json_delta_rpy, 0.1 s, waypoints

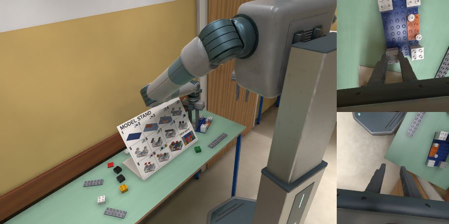R 361 -201 209, 0 0 -100, 83 56 0, 39. L 510 42 50, 0 0 -100, -83 -56 0, 30. Base. Camera -449 701 853, 76 -39 -52, -49 -86 -8

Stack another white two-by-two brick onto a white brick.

{"right": {"position": {"x": 0.9, "y": -0.2, "z": -0.5}, "rotation": {"roll": 0.1, "pitch": 0.3, "yaw": -0.5}, "grip": 0.30}, "left": {"position": {"x": -0.4, "y": 0.5, "z": -9.6}, "rotation": {"roll": -0.1, "pitch": -0.4, "yaw": -0.5}, "grip": 0.00}, "base": {"forward": 0.0, "left": -0.4, "turn_left": 0.0}}
